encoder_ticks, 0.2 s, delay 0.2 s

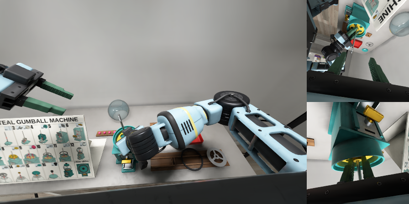R joints 91 11 -98 122 -145 77 -100, 362 96 143, 52 42 -74, -62 78 0, 20. L joints 126 76 -91 121 130 -71 -34, 359 238 372, 11 -66 -74, 99 17 0, 59. Torso joints 503. Base. Camera 116 -7 575, 74 -6 -67, -8 -100 0
3082,2170,929,3436,397,2923,909,20,3482,2918,1010,3421,3530,1238,1660,59,503,0,0,2048

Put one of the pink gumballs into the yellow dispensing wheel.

3083,2170,930,3437,398,2923,909,32,3482,2918,1011,3421,3530,1238,1661,59,503,0,0,2048
